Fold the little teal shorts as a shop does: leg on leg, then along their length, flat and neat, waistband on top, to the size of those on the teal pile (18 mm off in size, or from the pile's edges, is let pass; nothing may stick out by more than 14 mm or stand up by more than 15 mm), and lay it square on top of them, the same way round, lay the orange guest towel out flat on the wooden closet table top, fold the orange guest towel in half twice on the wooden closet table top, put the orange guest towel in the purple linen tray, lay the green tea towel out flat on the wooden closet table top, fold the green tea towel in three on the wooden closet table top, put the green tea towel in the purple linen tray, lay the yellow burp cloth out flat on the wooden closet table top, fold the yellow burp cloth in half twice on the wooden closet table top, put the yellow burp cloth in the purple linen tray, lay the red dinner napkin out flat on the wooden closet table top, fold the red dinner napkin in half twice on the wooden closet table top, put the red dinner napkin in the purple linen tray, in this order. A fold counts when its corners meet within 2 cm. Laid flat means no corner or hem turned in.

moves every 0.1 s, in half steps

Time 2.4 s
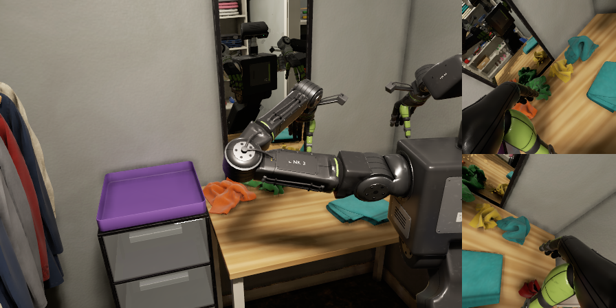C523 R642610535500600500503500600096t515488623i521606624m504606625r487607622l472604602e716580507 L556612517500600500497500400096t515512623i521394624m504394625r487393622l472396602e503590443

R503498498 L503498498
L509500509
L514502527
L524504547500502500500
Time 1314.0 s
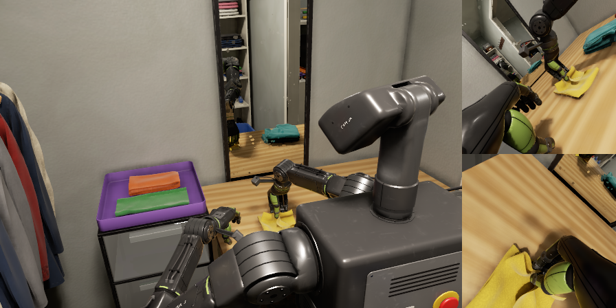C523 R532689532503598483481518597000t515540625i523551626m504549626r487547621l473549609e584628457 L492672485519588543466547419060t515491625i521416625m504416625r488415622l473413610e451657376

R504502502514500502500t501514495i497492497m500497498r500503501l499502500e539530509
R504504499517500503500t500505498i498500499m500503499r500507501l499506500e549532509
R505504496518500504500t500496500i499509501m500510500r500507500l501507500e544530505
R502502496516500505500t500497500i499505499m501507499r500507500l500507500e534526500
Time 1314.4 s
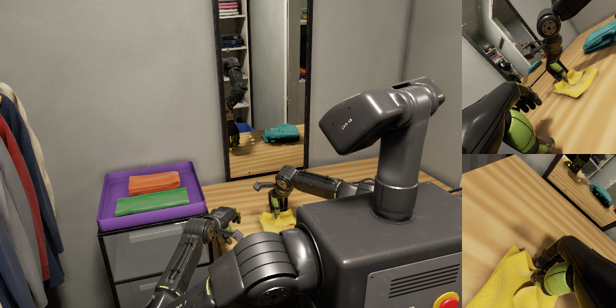C523 R533690533501600494481506598001t515539624i522556626m504555626r487553622l473555609e592633459 L493671486519588543466547419060t515491625i521416625m504416625r488415622l473413610e451657376

R502500499518500504500t501491500i499509499m501510499r501507499l500507500
R502500499517500503500t500494500i499504499m500505500r500507500l500506500
R501496502515500504500t500493500i500506500m500507500r500509500l500507500
R501496504512500503500t500494500i500505500m500505500r500508500l500507500
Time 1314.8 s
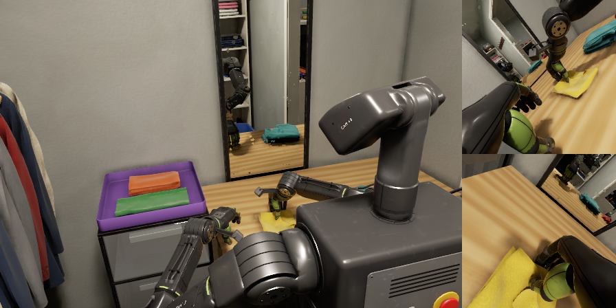C523 R533690534499600506481494598017t515531624i521563625m504563625r487563621l473564609e598637458 L492672485519588543466547419060t515491625i521416625m504416625r488415622l473413610e451657376

R501494504512500503500t500494500i500506500m500506500r500507500l500508500
R501496504514500502500t500495500i500505500r500505500l500506500
R502496503514500502500t500495500i500505500m500505500r500505500l500506500
R501496502514500502500t500495500i500505500m500505500r500505500l500505500
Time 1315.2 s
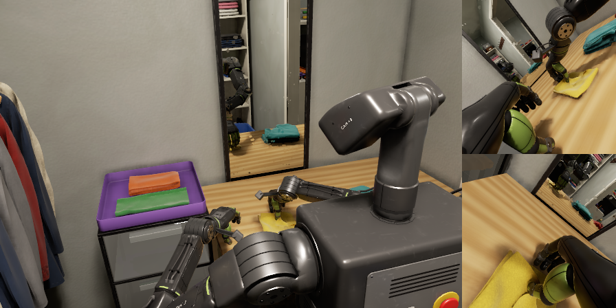C523 R532689535497599515481484597029t515525624i521569625m504569625r487570621l473572609e600639458 L492672485519588543466547419060t515491625i521416625m504416625r488415622l473413610e451657376

R500496500512500503500t500496500l500504500
R502498499508500504500
R503496498504500502500
R504492499
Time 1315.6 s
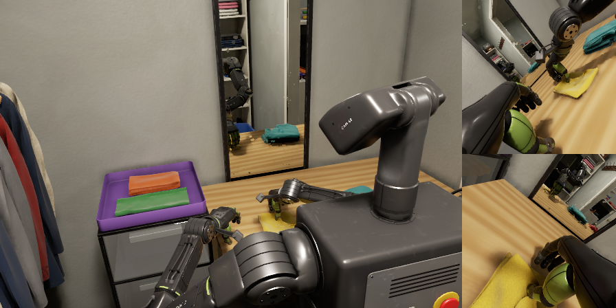C523 R532689536496598521482479596035t515522624i521572625m504572625r487573621l473575609e602641457 L492672485519588543466547419060t515491625i521416625m504416625r488415622l473413610e451657376

R503482500
R503472500
R502466499
R502464499
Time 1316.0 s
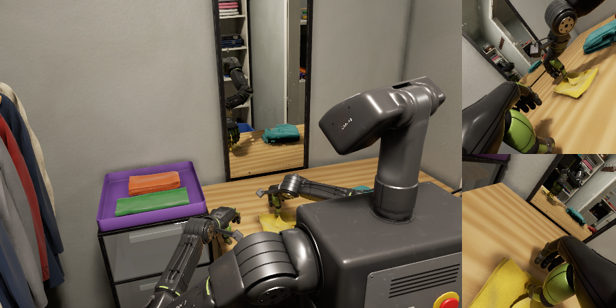C523 R532684536496598521482479596035t515522624i521572625m504572625r487573621l473575609e603640458 L492672485519588543466547419060t515491625i521416625m504416625r488415622l473413610e451657376

R502462499
R502462499
R503460498
R503458498
